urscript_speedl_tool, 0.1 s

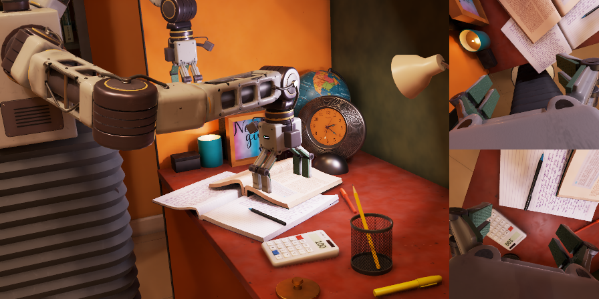R 99 446 1180, 1 100 1, 79 -1 61, 112. L -127 287 1517, 0 100 0, 34 0 -94, 112. Camera 1318, -2 29 96, 100 8 0

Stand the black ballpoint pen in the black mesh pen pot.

speedl(in_tool([0.000, 0.000, 0.083, 0.00, 0.00, 0.00]), a=5) # right
rq_move(0) # right
speedl(in_tool([-0.001, -0.004, 0.080, 0.00, 0.00, 0.00]), a=5) # left
rq_move(0) # left
